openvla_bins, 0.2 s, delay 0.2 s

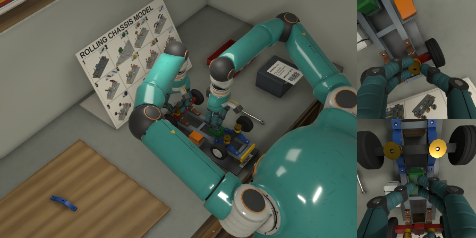R 126 14 1611, 0 67 74, -62 59 -52, 4, tips 0 -11 145, 12 9 146, -12 10 146. L -5 -36 1648, 1 67 74, -92 29 -25, 11, tips 0 14 144, 12 -12 146, -12 -15 146. Base. Camera 1315, -1 -67 -74

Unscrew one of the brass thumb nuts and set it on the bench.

128 128 128 128 128 128 27 128 129 129 128 128 129 128 128 128 128 128 128 128 98 95 1 128 128 128 128 128 128 128 128 128 128 128 128
